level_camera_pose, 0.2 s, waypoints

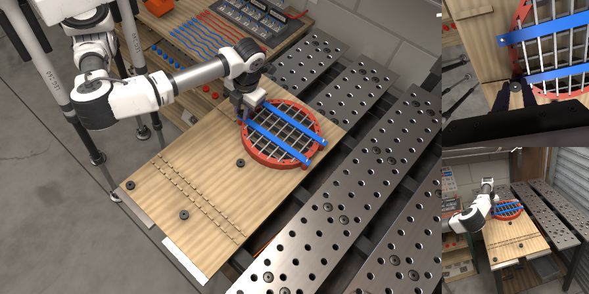R 71 794 601, -1 100 0, 75 0 -67, 23. Base. Camera 859, 1 85 52, 100 -1 0
R518698400499600500575500433023 B500500500

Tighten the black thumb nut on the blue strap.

R518698400500600500531500405000
